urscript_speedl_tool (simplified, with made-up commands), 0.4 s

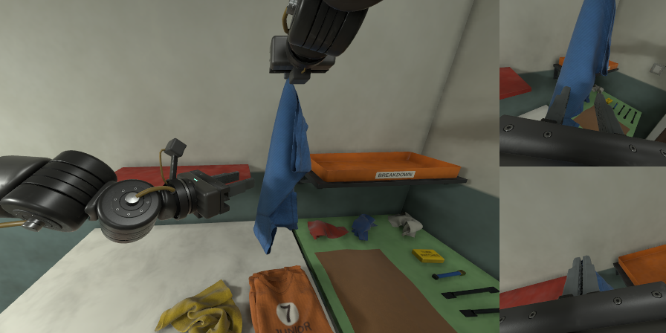R 95 -62 472, 2 17 99, 100 0 -2, 3. L -19 163 359, 73 7 68, 69 0 -73, 40. Base. Head 0 20. Camera 1435, 0 34 94, 100 0 0

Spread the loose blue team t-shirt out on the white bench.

right: speedl(in_tool([0.000, 0.000, 0.000, 0.00, 0.00, 0.00]), a=5)
right: rq_move(249)
left: speedl(in_tool([0.000, 0.000, 0.000, 0.00, 0.00, 0.00]), a=5)
left: rq_move(162)
set_base([-0.003, 0.000, 0.065])
set_head([0.00, 0.00])
